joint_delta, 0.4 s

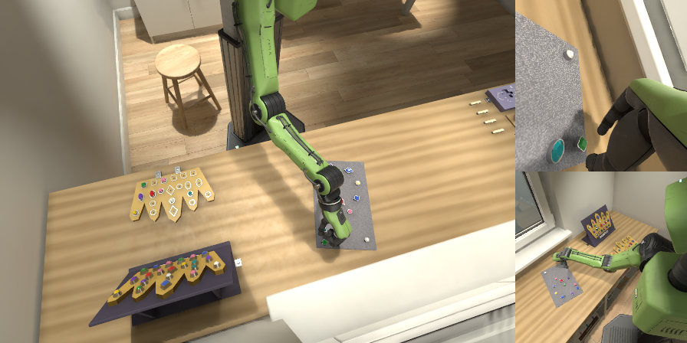R joints 27 19 64 -51 -13, 631 -397 50, 2 -43 -90, 100 3 1, 16, tips 15 25 124, 15 69 126, 7 43 74, -10 40 66. Torso joints 727. Base. Camera 579 -661 882, -29 30 -91, 71 71 0

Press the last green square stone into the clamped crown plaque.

R509495485505494501t500500500i500500500r500500500 B500500500
